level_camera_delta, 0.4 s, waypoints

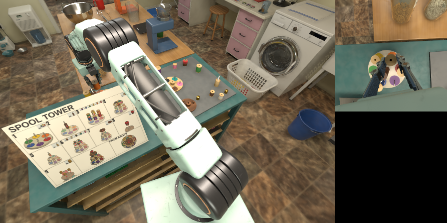R -396 588 617, -20 96 22, 74 0 67, 34. Base. Head -18 54. Camera 697, 0 81 58, 100 0 0

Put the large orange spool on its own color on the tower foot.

R499514501500500500492 B500500500
